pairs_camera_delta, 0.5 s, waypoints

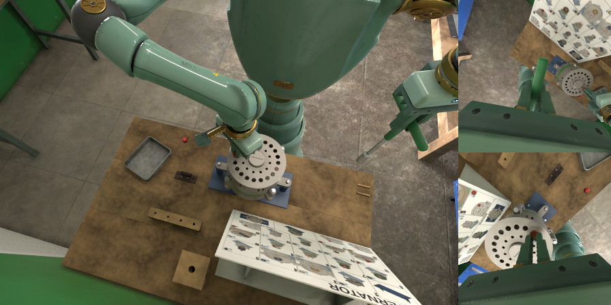R 22 -5 665, 0 41 91, -63 -71 32, 9. L 314 -50 466, 0 41 91, -99 11 -5, 14. Base. Camera 1574, 0 -41 -91

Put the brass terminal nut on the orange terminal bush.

R: position x=+0 y=+2 z=-1 rotation rx=+0.0 ry=+25.8 rz=+57.6 grip=-9 | L: position x=+0 y=+0 z=+0 grip=-14 | base forward=+0 left=+0 turn_left=+0.0
